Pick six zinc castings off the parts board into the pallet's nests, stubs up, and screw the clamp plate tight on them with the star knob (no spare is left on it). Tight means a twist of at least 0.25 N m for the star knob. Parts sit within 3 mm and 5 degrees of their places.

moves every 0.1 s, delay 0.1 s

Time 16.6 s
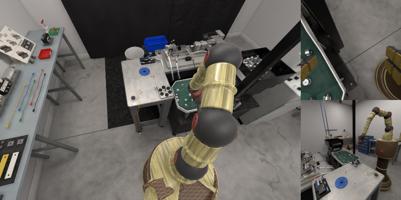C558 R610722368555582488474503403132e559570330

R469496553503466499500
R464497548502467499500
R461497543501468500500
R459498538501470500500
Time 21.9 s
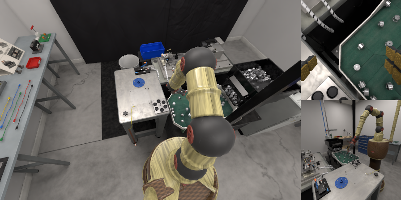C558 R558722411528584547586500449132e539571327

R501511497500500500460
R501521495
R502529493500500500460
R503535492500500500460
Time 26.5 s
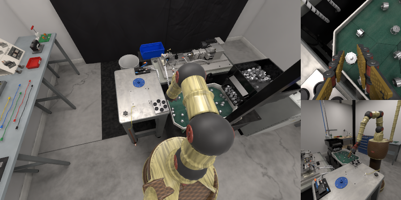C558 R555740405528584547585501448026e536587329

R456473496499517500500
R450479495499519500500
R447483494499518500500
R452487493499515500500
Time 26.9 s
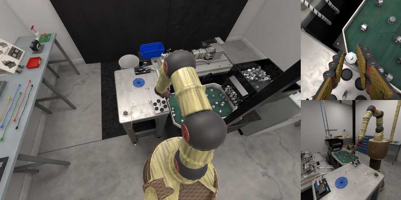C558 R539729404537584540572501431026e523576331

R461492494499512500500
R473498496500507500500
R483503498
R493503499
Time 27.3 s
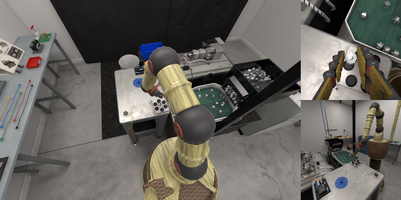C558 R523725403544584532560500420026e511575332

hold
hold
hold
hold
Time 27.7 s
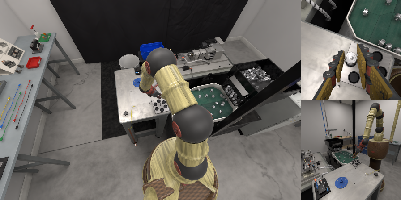C558 R521727403544584532559500420026e509576332

hold
hold
R502499500
hold
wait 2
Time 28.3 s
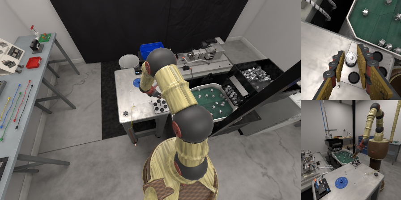C558 R521727403544584532559500420026e509576333

R502503499
R501510499
R501521500
R501529501
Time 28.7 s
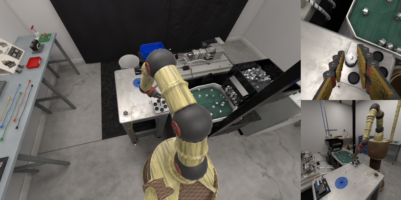C558 R521730403544584532559500420026e509578334

R501532501
R501529500
R501522499
R501514499
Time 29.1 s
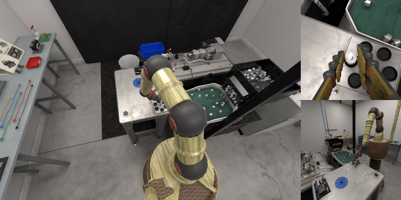C558 R521743403544584532559499419026e507588338

R501508499
R501505499500500501510
R501503499500500501509
hold
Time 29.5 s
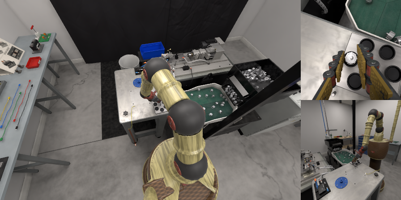C558 R521746403544584532559500420026e506592340

hold
hold
hold
hold
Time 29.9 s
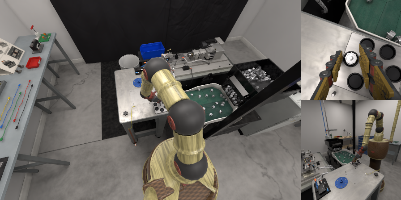C558 R521747403543584532559500420035e507592340

hold
R501493499
R502485499
R502471499
R504461498500500500505
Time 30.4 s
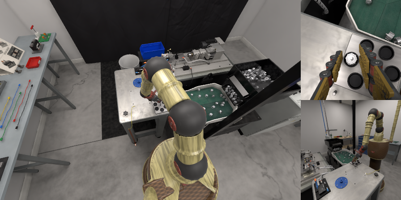C558 R521743403543584533560500420035e507590339

R512457495
R524461491
R538478486499501500500
R548495483
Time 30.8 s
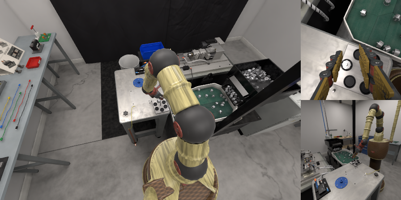C558 R527728401543584533560501420037e512577333

R553506480499502500500
R553507481500502500500
R553507480500503499500
R552507479500503499500
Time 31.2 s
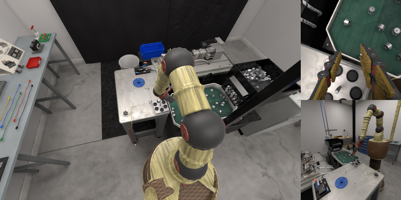C558 R547730393543585531558500418040e523574330

R552506479500503500500
R552507480500503500500
R552507480500503500500
R552508480500503500500
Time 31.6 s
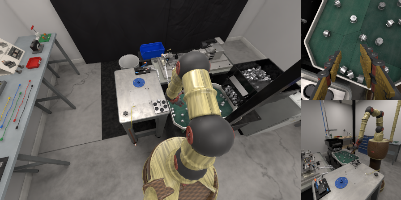C558 R568733386544585529555500416040e536576328

R550512481
R545519482500502499500
R537527485500502499500
R529532488500503499500
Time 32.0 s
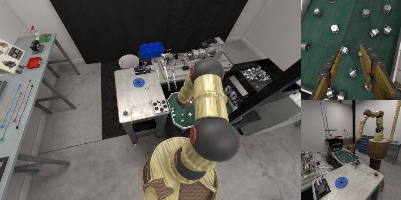C558 R587740378545585527552500415040e548581325

R520535492
R513535494
R508527495
R504517496
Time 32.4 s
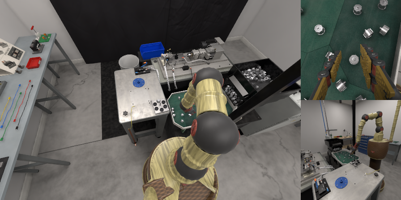C558 R595755375546585526550500413040e555593327

R501507498
hold
hold
hold
hold
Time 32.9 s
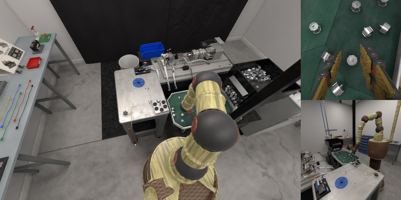C558 R596758375546585526550500414040e556598328

hold
R498498499
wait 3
R500503498
R500508497
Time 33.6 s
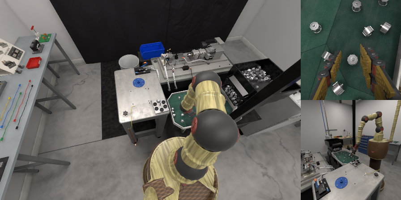C558 R595758375546585526550500414040e556598328

R500514496
R500515497
R500513498
R500508499
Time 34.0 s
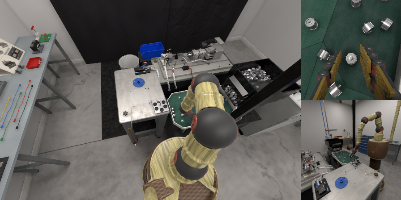C558 R595763374546585526550500413040e556603329

hold
hold
hold
R499499499500500500460
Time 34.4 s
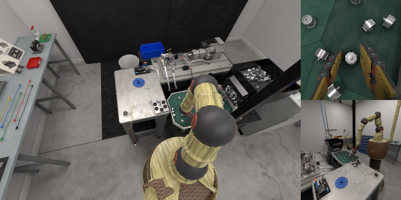C558 R596766374546585526550500413040e557606330

hold
R500499499
hold
hold
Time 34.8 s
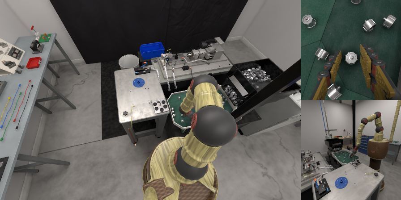C558 R596766374546585526550500413040e557606330

hold
hold
hold
hold
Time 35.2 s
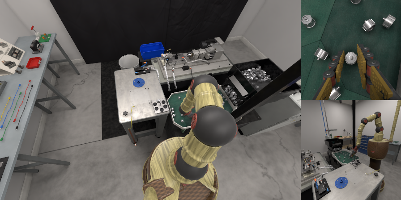C558 R596766374546585526550500413027e557606330

hold
hold
hold
R499492499
R498484499
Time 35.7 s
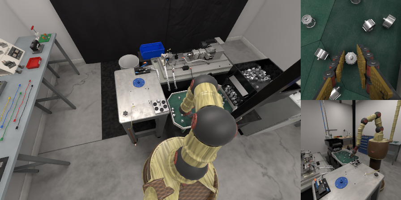C558 R596766374546585526550500413026e557606330

R497469500
R496458500
R492448502500499500500
R486446504500498500500
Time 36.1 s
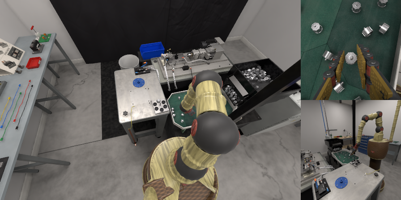C558 R594753374546585527550500414026e555596327

R476450509500497500500
R465459513500495500500
R455472517499493500500
R449482519500491500500
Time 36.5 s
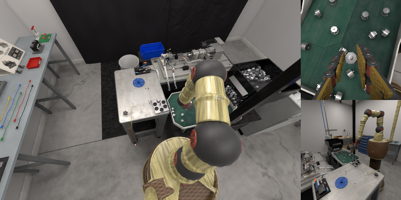C558 R584735379544585530555500417026e549579323

R446490520500490500500
R445491520500490500500
R445492520500490501500
R445492521500490501500
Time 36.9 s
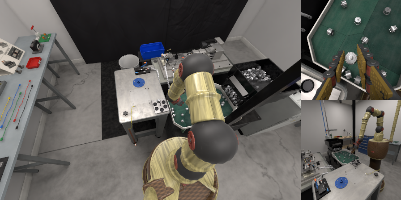C558 R563731387541584535566499425026e537575324

R446493521500491501500
R447495521500492501500
R452503519500493501500
R460512515500494501500
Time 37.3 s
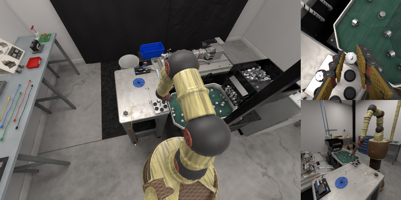C558 R541729396536585539574499433026e526574327

R475516509
R487513505
R497507500
R500502499
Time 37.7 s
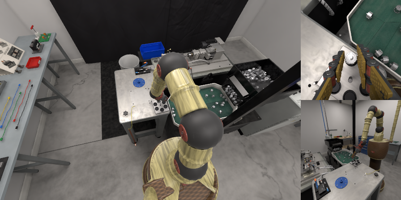C558 R532735400534585540577499436026e520579331

hold
hold
hold
hold
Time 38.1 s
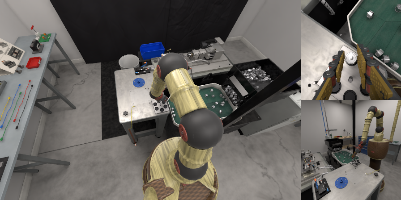C558 R532736400534585540577500436026e519580331

R502499499
hold
hold
hold
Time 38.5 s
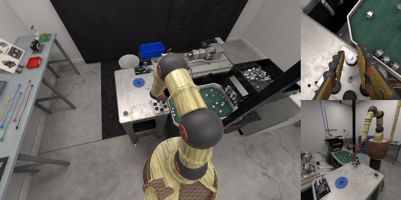C558 R532736400534585540577500436026e519580331

R502503500
R502509500
R502517500
R502520499
R502517500e497519510
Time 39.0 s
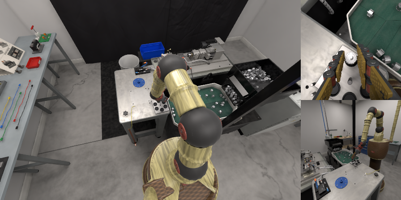C558 R532740400534585540577500436026e519583333

R501512499e497513509
R501507499e498509507
R501505498501500500510
R501503498501500500509
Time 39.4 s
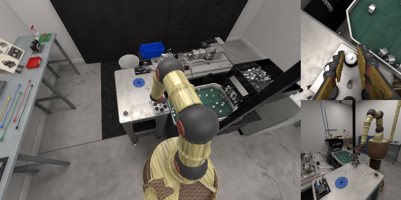C558 R533746400534585540577500436026e519588335

hold
hold
hold
hold
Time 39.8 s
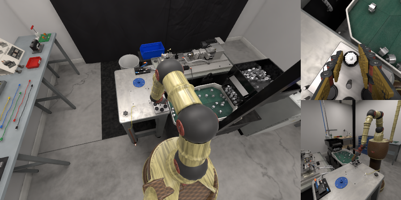C558 R533747400534585541577500436036e518590335

hold
hold
hold
hold
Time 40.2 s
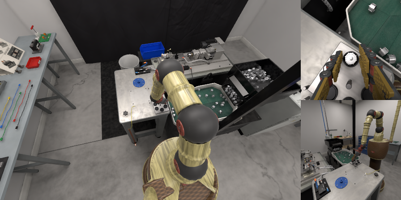C558 R533747400534585541577500436035e519589335

R501493500
R501485499
R501471499
R503460498500500500505
R513456501
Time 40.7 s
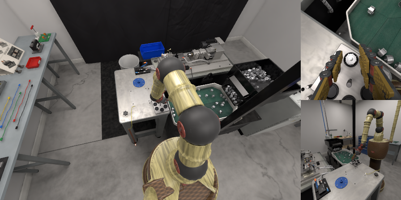C558 R533742400534585541577500436035e519585333

R527462502499502500500
R542480504500503500500
R552497506500504499500
R558509505500504499500
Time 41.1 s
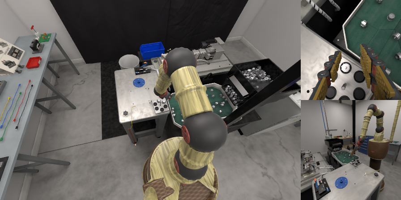C558 R542727402534585541576501434040e526573329

R557509506501504499500
R557508504501503499500
R556507504501503499500
R556507504501503499500
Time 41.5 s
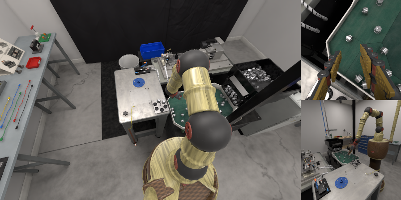C558 R564731403537584539572500431040e538577331

R555509505501503499500
R553514504
R549520504501501499500
R541526503501501499500
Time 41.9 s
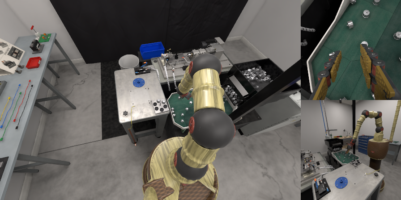C558 R586736406539584538570500428040e551583333

R531533501
R521536501501501499500
R515536501
R509528500
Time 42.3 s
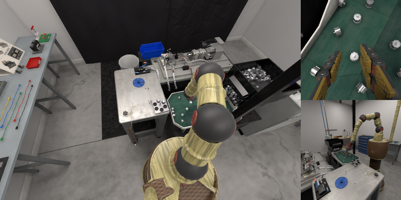C558 R600749407540584538569500428040e559596336

R504518499
R501507499
R500502497500500500500
hold
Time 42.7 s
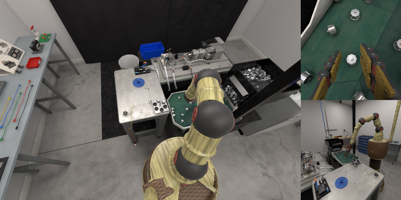C558 R603758407540583538569500427040e561605337

hold
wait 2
R499498499
R498497499
hold
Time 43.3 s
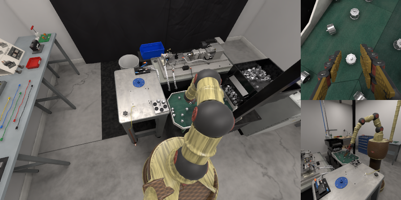C558 R603758407540583538569500427040e562605337

hold
hold
R500503498
R501508499
R501514499
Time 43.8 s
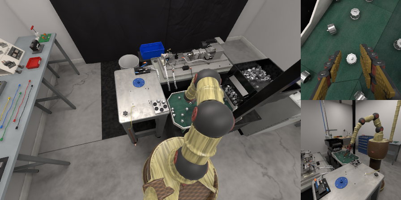C558 R603758407540583538569500427040e562605338

R501516500
R500514498
R500508499
R500502499
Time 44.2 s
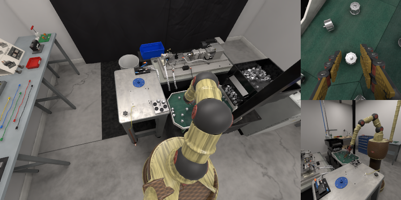C558 R603765407540584538569500427040e562611339

hold
hold
R499498499500500500460
hold
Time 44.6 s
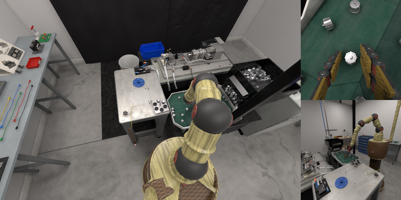C558 R603766407540583538569500427040e562612339

R500499498
R500499498
hold
hold
